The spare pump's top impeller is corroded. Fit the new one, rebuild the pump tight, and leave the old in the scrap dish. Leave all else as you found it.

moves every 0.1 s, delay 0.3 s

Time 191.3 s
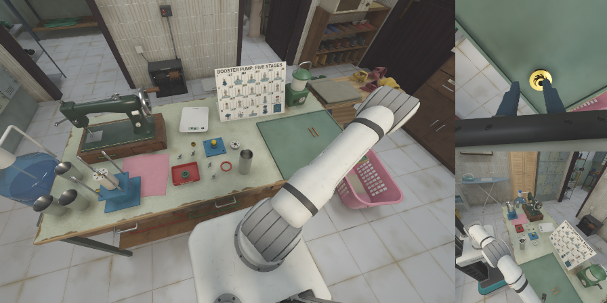C553 R653686392500600499528501596034e595575341

R500508500
R500507499
R500506500
R500504500
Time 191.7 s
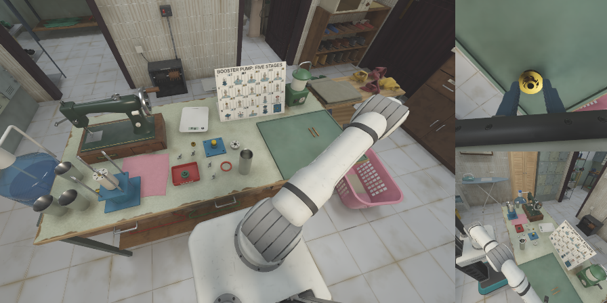C553 R655691394500600499528501596034e597582342

hold
hold
R501500500500500500466
hold
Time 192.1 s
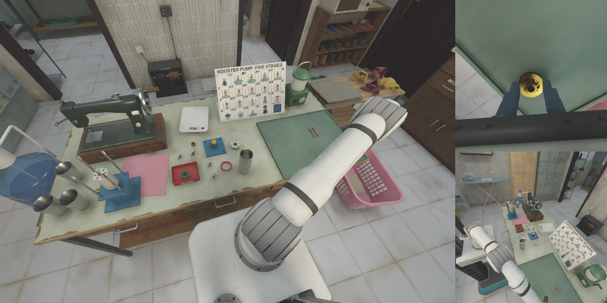C553 R655693394500600499528501596034e597583342

hold
hold
hold
hold
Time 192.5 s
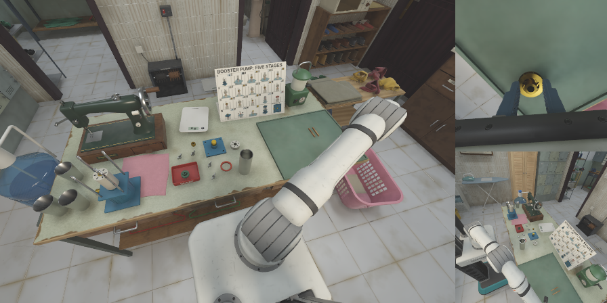C553 R655693394500600499528501596029e597583342

R500498500
R499491500
R499484500
R499480499
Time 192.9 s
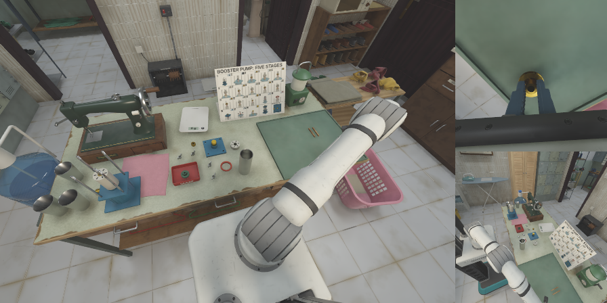C553 R655693394500600499528501596016e597583342

R499482499
R500488500
hold
hold
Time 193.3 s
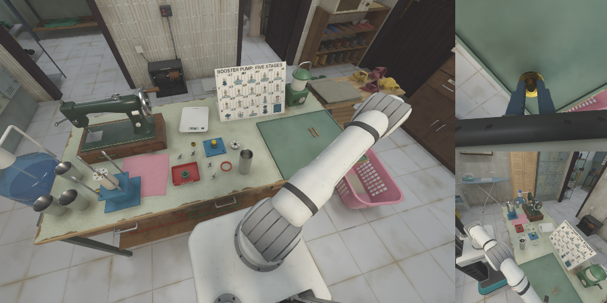C553 R655686394500600499528501596016e596579341

R500499500
R499498500
R492496498500499500500
R482494496500498500500
R471491493500497500500
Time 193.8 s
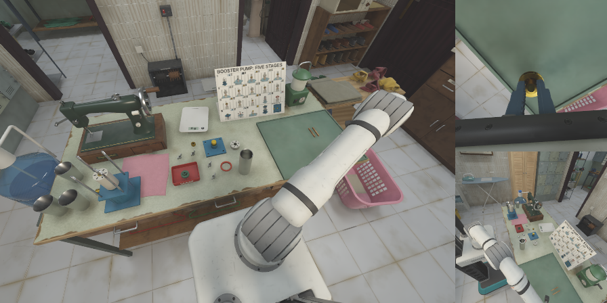C553 R654685394500600499528501596016e596577341

R463488491500497500500
R454486489500497500500
R447484489500497500500
R445482489
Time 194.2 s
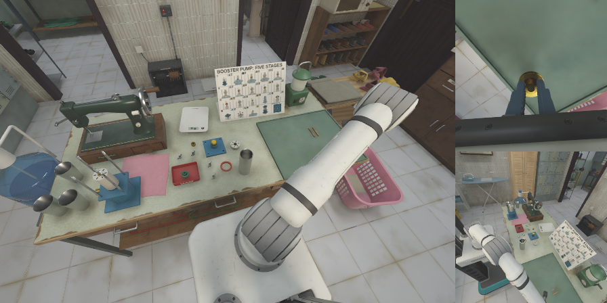C553 R647682393500600499526501597016e592570341

R446482490499498501500
R447484490499497501500
R446485490500497501500
R446486490500497501500
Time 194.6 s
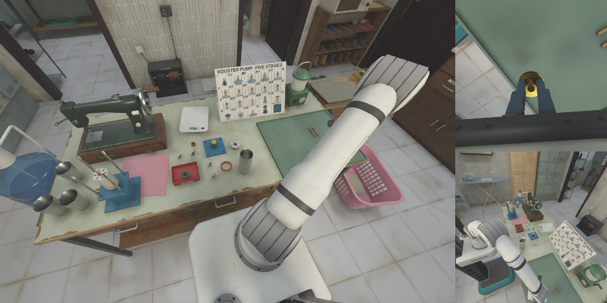C553 R627676388501600500522500597016e581553338

R447486490500497500500
R447485490499497500500
R447483490499497501500
R446483489500497501500
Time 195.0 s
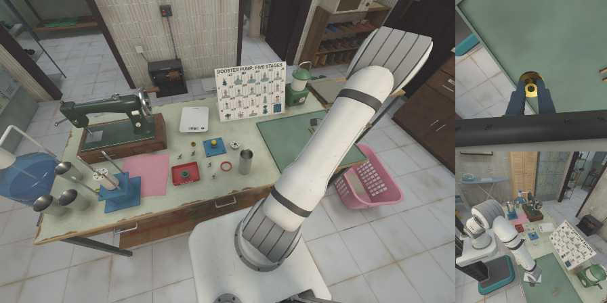C553 R604669384501600499518501598016e568540335

R446484489500497501500
R446484490500497501500
R446484491500497501500
R446484491500497500500
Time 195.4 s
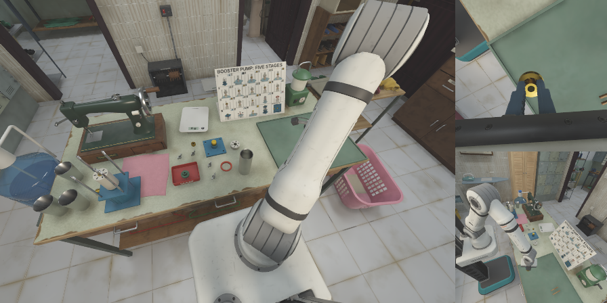C553 R578662378501600499513501599016e550528328

R445484490500497500500
R445484490500497501500
R445483490499497501500
R445484489499497501500
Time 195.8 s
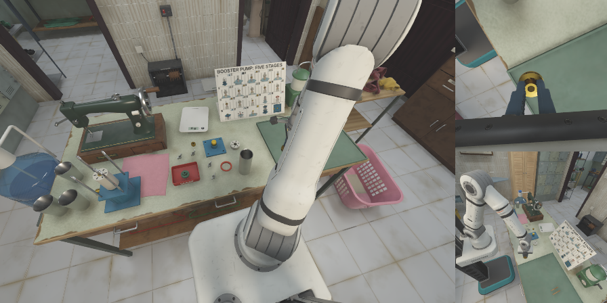C553 R555656374501600499509501600016e537520320

R446484488
R447484488500498501500
R447483488500497501500
R445484489500497501500
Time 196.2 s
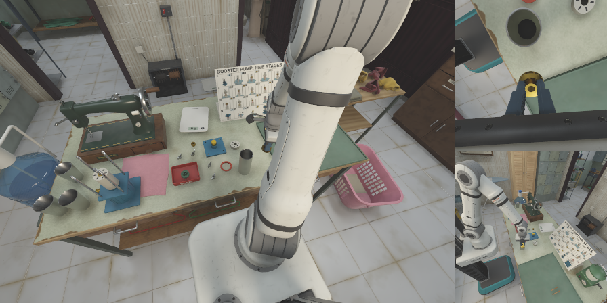C553 R535650370501600499505501600016e528517313

R444485490500497501500
R444485490499497501500
R445485490499497501500
R445485490500497501500
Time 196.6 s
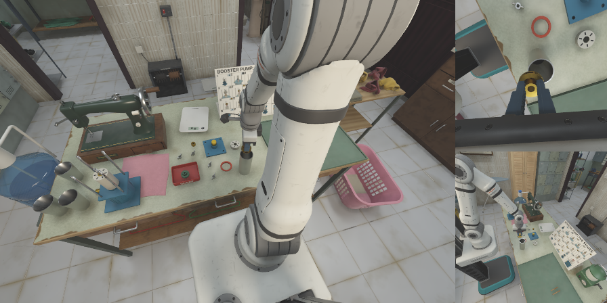C553 R512643364501600500502500600016e521514303

R445485490500497501500
R445485491499497501500
R445485492499497501500
R445485491500497501500
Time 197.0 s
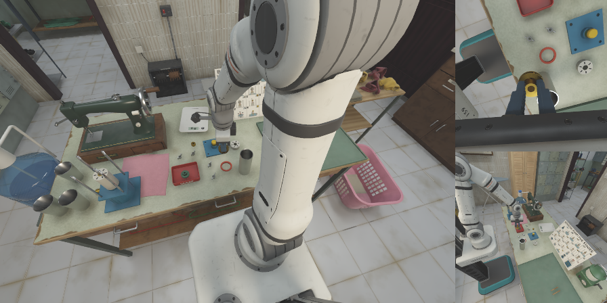C553 R489637359501600499497501600016e516513297

R444485489500497501500
R443485489500497501500
R443486490499497500500
R443487490499497500500
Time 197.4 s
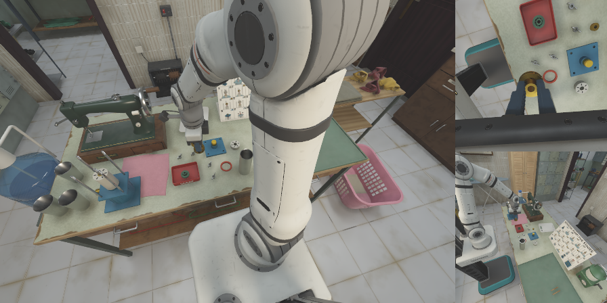C553 R467631355501600499493501600016e511513296

R443488490
R443488490500498501500
R443489490500497501500
R442490490500497501500
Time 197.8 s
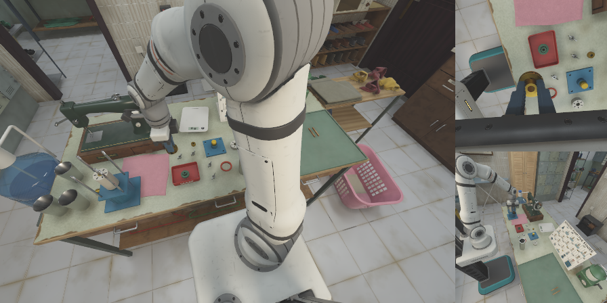C553 R443625350501600499488501599016e503515298

R442492490500497501500
R443494490500497501500
R444497491500497500500
R444500490500497500500
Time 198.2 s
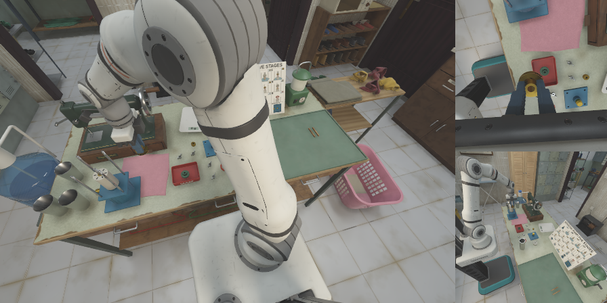C553 R416620345501600499484501599016e487520301

R444502489499497501500
R450503489499497501500
R458504491500497501500
R469508494500497501500
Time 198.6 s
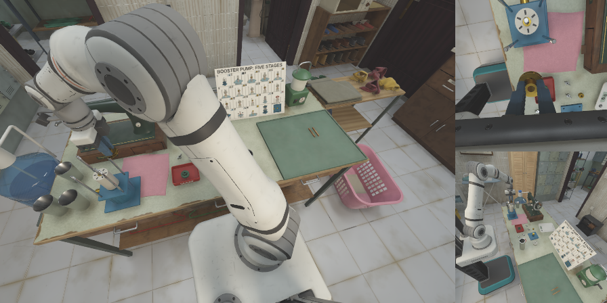C553 R396619341501600500480501598016e475527303

R480511496500497500500
R491516499
R498519500
R500518500
